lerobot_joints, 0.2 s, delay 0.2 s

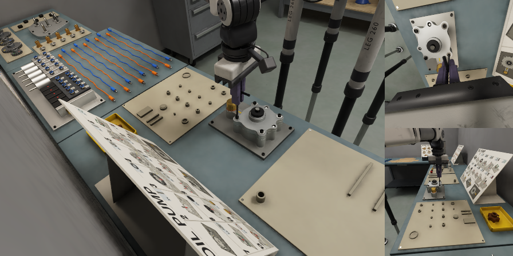R joints 43 97 -83 123 -80 92 -26, 617 132 123, -1 -1 -100, 96 29 -1, 4. Torso joints 587. Base. Camera 923 521 527, -28 -65 -71, -85 51 -13
{"j1.pos": 42.5, "j2.pos": 97.2, "j3.pos": -83.3, "j4.pos": 122.7, "j5.pos": -80.1, "j6.pos": 92.2, "j7.pos": -25.9, "grip.pos": 4, "t1.pos": 586.5, "forward.pos": 0.0, "left.pos": 0.0, "turn_left.pos": 0.0}

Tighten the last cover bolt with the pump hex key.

{"j1.pos": 43.0, "j2.pos": 97.9, "j3.pos": -84.5, "j4.pos": 122.6, "j5.pos": -79.6, "j6.pos": 90.4, "j7.pos": -9.5, "grip.pos": 0, "t1.pos": 586.2, "forward.pos": 0.0, "left.pos": 0.0, "turn_left.pos": 0.0}
